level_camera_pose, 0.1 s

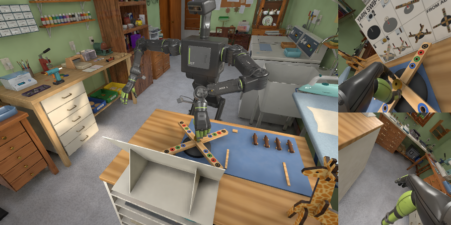R -315 640 1145, 0 100 0, -54 0 -84, 96, tips 15 -12 123, 21 106 124, 4 106 125, -13 107 122, -28 104 102. L 127 585 641, 0 100 0, 1 0 100, 17, tips 16 -25 124, 14 -70 125, 7 -44 69, -10 -42 61, -21 -40 55. Base. Camera 1503, -2 56 83, 100 3 0
R421660536500600500446500416096t500500500i500500500m500500500r500500500l500500500 L532646410500600500501500600017t500500500i500500500m500500500r500500500l500500500 B500500500

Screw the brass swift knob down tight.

L532646410500600500501500600000t498488498i502512498m500499500r500500501
